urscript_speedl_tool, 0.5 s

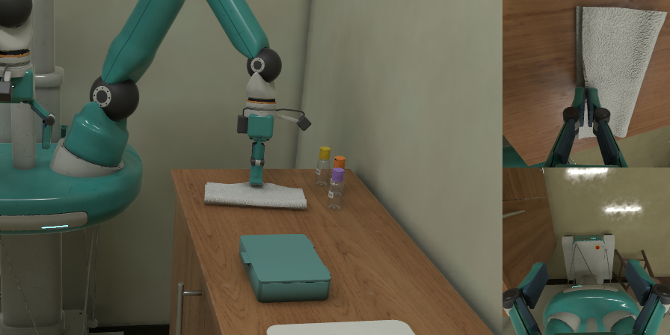R -356 469 1291, 0 100 0, -98 0 -20, 96. L 56 624 1639, 0 98 -21, 4 -21 -98, 3. Camera 1458, 3 35 94, 100 -7 0

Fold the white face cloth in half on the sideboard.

speedl(in_tool([0.000, 0.000, 0.000, 0.00, 0.00, 0.00]), a=5) # right
rq_move(0) # right
speedl(in_tool([0.001, -0.020, -0.004, 0.00, 0.00, 0.00]), a=5) # left
rq_move(203) # left
